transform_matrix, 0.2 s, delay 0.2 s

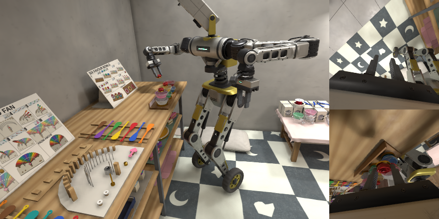R 219 -388 144, -5 55 -84, -100 -9 0, 37. L 265 419 166, 0 0 -100, -15 -99 0, 32. Base. Camera 979 923 552, -46 -78 -43, -83 55 -9
right matrix: 0.074 -0.996 -0.046 0.219 -0.833 -0.087 0.546 -0.388 -0.548 -0.002 -0.837 0.144; gripper: 0.037
left matrix: 0.989 -0.149 -0.003 0.265 -0.149 -0.989 -0.001 0.419 -0.003 0.001 -1.000 0.166; gripper: 0.032
base: 0.000 0.000 0.000

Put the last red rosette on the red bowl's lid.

right matrix: 0.453 -0.841 -0.297 0.199 -0.700 -0.542 0.466 -0.302 -0.553 -0.003 -0.834 0.152; gripper: 0.030
left matrix: 0.989 -0.149 -0.003 0.265 -0.149 -0.989 -0.001 0.419 -0.003 0.002 -1.000 0.166
